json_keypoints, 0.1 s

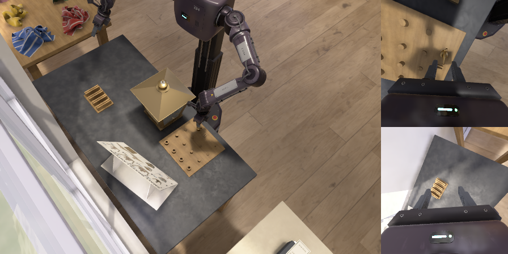R 452 -421 394, 42 -22 -88, -86 -41 -31, 69. L 369 307 87, -1 0 -100, -100 -9 1, 35. Base. Camera 1183 762 1725, -40 -26 -88, -64 77 7
{"right": {"points": [402.3, -394.8, 500.3, 490.4, -402.7, 407.9, 414.1, -438.7, 380.7]}, "left": {"points": [369.3, 306.6, 206.7, 341.3, 304.2, 86.8, 396.0, 309.1, 86.6]}, "base": [0.0, 0.0, 0.000]}

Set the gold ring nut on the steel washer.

{"right": {"points": [402.1, -395.1, 500.5, 490.1, -403.0, 408.1, 413.8, -438.9, 380.9]}, "left": {"points": [369.9, 306.3, 201.2, 342.3, 303.8, 81.2, 397.0, 308.7, 81.1]}, "base": [0.1, 0.0, 0.000]}
